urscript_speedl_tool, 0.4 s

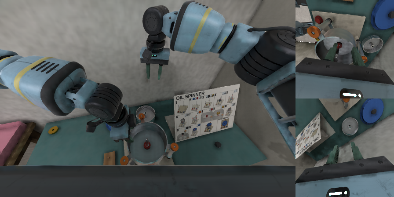R 29 272 393, 0 100 -1, -99 0 15, 38. L -71 393 166, 17 98 2, -10 0 99, 45. Base. Camera 634, 0 74 67, 100 0 0

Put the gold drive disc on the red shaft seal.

speedl(in_tool([0.000, 0.000, 0.000, 0.00, 0.00, 0.00]), a=5) # right
rq_move(166) # right
speedl(in_tool([0.218, 0.080, -0.027, -0.06, 0.06, -0.44]), a=5) # left
rq_move(88) # left
set_base([0.000, 0.000, 0.000])
